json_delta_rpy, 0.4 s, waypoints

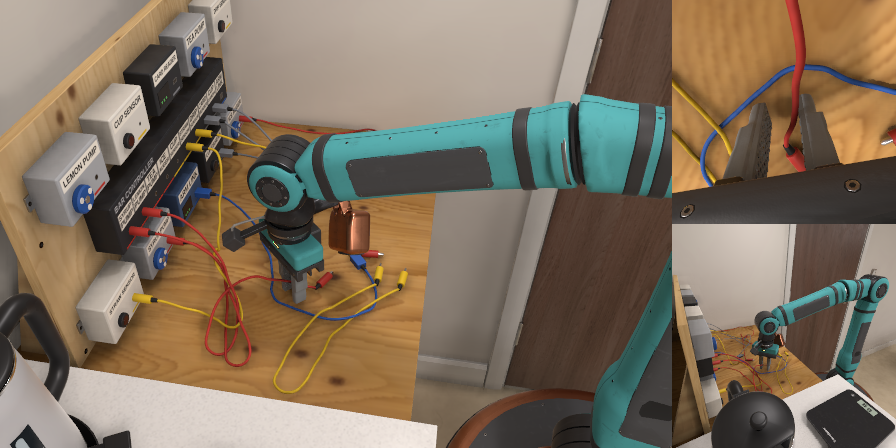R 502 -262 22, 0 -1 -100, 41 -91 1, 22. Camera 555 428 738, -13 -75 -65, -98 18 -1

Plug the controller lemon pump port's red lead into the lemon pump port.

{"arm": {"position": {"x": -3.3, "y": -3.0, "z": 33.7}, "rotation": {"roll": 0.0, "pitch": -0.1, "yaw": 0.0}}}
